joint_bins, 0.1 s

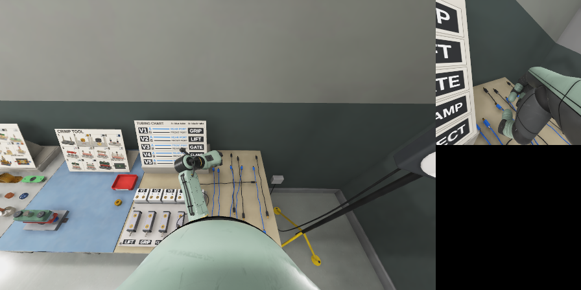R joints -20 8 108 -47 -92 75, 612 27 173, 30 -9 -95, 43 -88 22, 9, tips 22 36 128, 23 76 130, 8 52 89, -13 49 80. Torso joints 705. Base. Head 0 49. Camera 108 0 903, 66 0 -75, 0 -100 0

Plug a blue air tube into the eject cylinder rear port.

130 128 121 133 130 144 20 128 128 128 128 128 128 128 128 128 128 128 128 128 128 128 128 128 128
